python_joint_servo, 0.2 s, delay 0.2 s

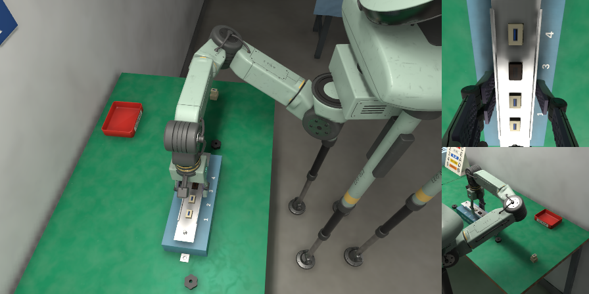R joints 32 110 -78 111 -67 93 -1, 615 198 91, 0 0 -100, -99 14 0, 52. Torso joints 554. Base. Camera 528 599 857, 1 -58 -81, -100 0 -2
arm.servo_j([0.566, 1.923, -1.368, 1.936, -1.170, 1.627, -0.012])
arm.gripper.move(0.052)
torso.move(0.554)
base.move(0.000, 0.000, 0.000)

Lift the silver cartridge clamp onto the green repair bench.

arm.servo_j([0.565, 1.939, -1.346, 1.917, -1.148, 1.648, -0.020])
arm.gripper.move(0.042)
